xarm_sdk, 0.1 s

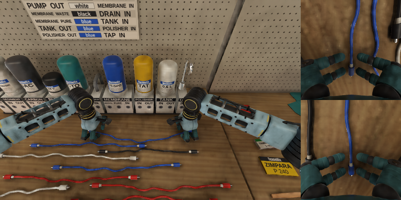R 481 -154 3, 0 0 -100, 97 24 0, 21, tips 19 -19 109, 19 19 109, -19 19 109, -19 -19 109. L 484 243 2, 0 0 -100, -97 23 0, 22, tips 19 19 109, 19 -19 109, -19 -19 109, -19 19 109. Base. Head 0 45. Camera 135 0 567, 71 0 -71, 0 -100 0
right.set_servo_cartesian([481.5, -154.2, 2.9, -180.0, -0.1, 104.0])
right.set_gripper_position(163)
right.move_thumb(18.6, -18.8, 109.3)
right.move_index(18.6, 18.8, 108.9)
right.move_middle(-18.6, 19.0, 109.0)
right.move_ring(-18.6, -18.6, 108.9)
left.set_servo_cartesian([483.8, 242.8, 1.7, -179.9, -0.1, -103.1])
left.set_gripper_position(166)
left.move_thumb(18.7, 19.2, 109.2)
left.move_index(18.6, -18.7, 108.8)
left.move_middle(-18.6, -18.7, 108.9)
left.move_ring(-18.6, 18.7, 108.8)
base.move(0.0, 0.0, 0.0)
head.move(0.0, 45.0)

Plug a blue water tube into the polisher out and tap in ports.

right.set_servo_cartesian([480.5, -153.9, -6.7, -180.0, -0.1, 104.1])
right.set_gripper_position(166)
right.move_thumb(18.6, -19.1, 109.6)
right.move_index(18.6, 19.2, 109.5)
right.move_middle(-18.6, 19.4, 109.2)
right.move_ring(-18.6, -19.0, 109.4)
left.set_servo_cartesian([483.9, 243.0, -6.0, -179.8, -0.1, -103.2])
left.set_gripper_position(170)
left.move_thumb(18.7, 19.5, 109.5)
left.move_index(18.6, -19.6, 109.3)
left.move_middle(-18.6, -19.6, 109.4)
left.move_ring(-18.6, 19.6, 109.2)
base.move(-0.1, 0.0, 0.0)
head.move(0.0, 44.8)
